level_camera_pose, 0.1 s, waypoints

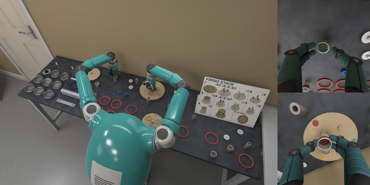R 49 1120 929, 0 100 1, -62 -1 78, 25, tips 0 -21 145, 12 22 146, -12 21 146. L -271 1148 1115, -1 100 0, 93 1 -37, 41, tips 0 29 145, 12 -29 147, -12 -29 147. Base. Camera 1200, -4 78 62, 100 5 0
R512780482500600501438499578025t500500500i500500500m500500500 L432787529499600500593501463041t500500500i500500500m500500500 B500500500

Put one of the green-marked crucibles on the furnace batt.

R512786482500600500438500578011t500506498i500495499m500496499 L432792529500600500593500463035t500499500i500501501m500501501
